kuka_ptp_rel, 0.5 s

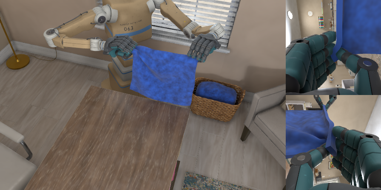R joints 5 83 137 -35 -15 117, 544 -227 1146, 80 55 22, -19 -12 98, 0, tips 0 -13 180, 43 8 183, 14 8 183, -14 8 183, -43 8 183. L joints 71 27 61 88 -65 -45, 805 60 1175, 48 -87 -9, -4 8 -100, 0, tips 0 17 180, 43 -4 183, 14 -4 183, -14 -4 183, -43 -4 183. Torso joints 367. Camera 1728 -751 2145, -61 31 -73, 45 89 0

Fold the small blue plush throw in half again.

R: PTP_REL {A1 -1.06, A2 4.98, A3 1.72, A4 1.80, A5 -4.18, A6 1.25}
L: PTP_REL {A1 0.77, A2 0.20, A3 -2.11, A4 1.82, A5 -0.73, A6 -2.14}
